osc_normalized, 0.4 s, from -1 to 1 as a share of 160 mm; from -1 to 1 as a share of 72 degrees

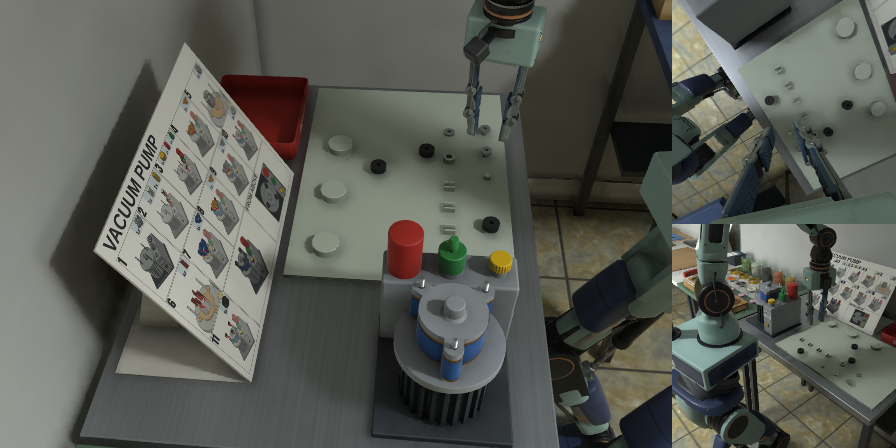R 318 -187 187, 0 1 -100, 90 -43 -1, 35. Base. Camera 602 641 873, -4 -68 -73, -100 9 -2

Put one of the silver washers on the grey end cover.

[-0.154, -0.411, -0.210, 0.003, 0.002, -0.049, 0.56, 0.000, 0.000, 0.000]
